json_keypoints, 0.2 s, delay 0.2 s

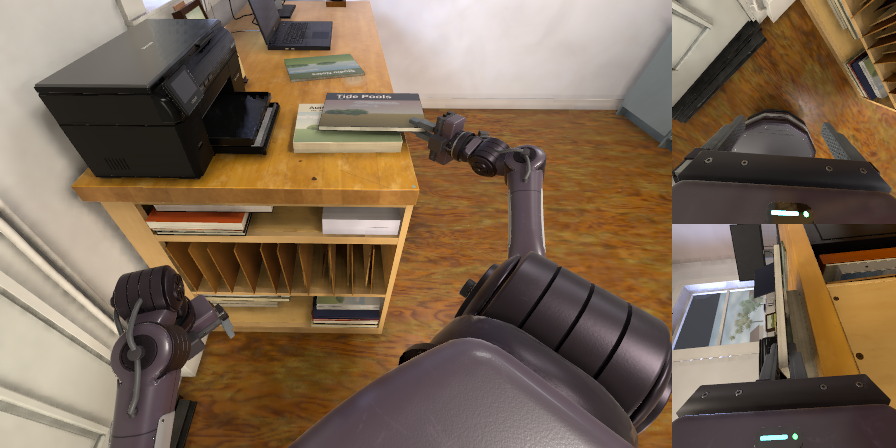R 493 -708 832, 100 -6 -4, -4 1 -100, 12. L 443 -29 652, 0 0 -100, 0 -100 0, 110. Head -44 46. Camera 112 -61 1225, 50 -48 -72, -69 -72 0
{"right": {"points": [373.7, -701.6, 836.9, 494.0, -708.4, 847.9, 492.7, -708.2, 816.1]}, "left": {"points": [442.9, -29.8, 772.3, 442.6, -94.5, 652.1, 442.5, 35.5, 652.5]}, "head": [-0.767, 0.805]}

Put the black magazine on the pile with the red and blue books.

{"right": {"points": [380.5, -692.9, 880.5, 500.0, -704.6, 890.0, 499.9, -704.5, 870.0]}, "left": {"points": [442.3, -29.3, 772.8, 442.2, -94.0, 652.6, 442.1, 36.0, 652.9]}}
